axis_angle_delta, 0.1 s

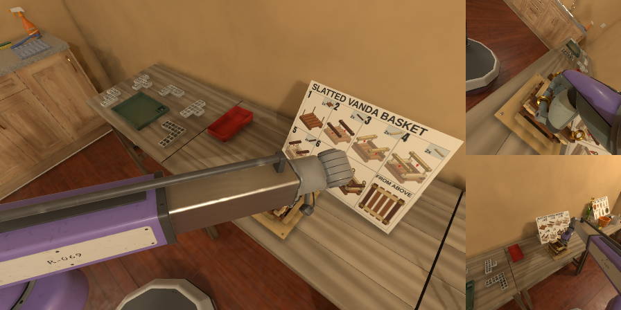R 561 -327 880, 0 0 -100, 3 100 0, 0, tips 17 37 104, 19 57 104, 6 36 87, -9 31 79, -18 32 71. Base. Camera 228 -480 1485, 51 45 -73, 54 -83 -14

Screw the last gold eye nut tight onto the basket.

position: 0.0 0.0 0.0; rotation: 0.00 0.00 -1.00 17.6; thumb: 0.0 0.2 -0.1; index: 0.1 -0.2 -0.1; middle: 0.0 0.0 -0.1; ring: 0.0 0.0 -0.1; little: 0.1 0.0 0.0
base: 0.0 0.0 0.0
